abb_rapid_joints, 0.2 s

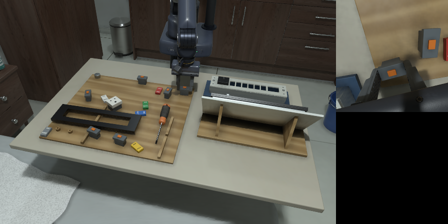R joints -8 46 87 0 46 9, 523 67 44, 0 0 -100, -1 -100 0, 43. Torso joints 492. Base. Camera 1483 125 715, -76 -10 -64, -14 99 0
MoveAbsJ [-8.1,46.3,87.2,0.2,46.3,8.6], vmax, fine, tool0;
g_MoveTo 43.3;
Set_torso [492.1];
Set_base [0.0,0.0,0.0];

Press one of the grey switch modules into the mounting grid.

MoveAbsJ [-8.2,46.3,87.1,0.1,46.5,8.7], vmax, fine, tool0;
g_MoveTo 32.8;
Set_base [0.0,-0.1,0.0];
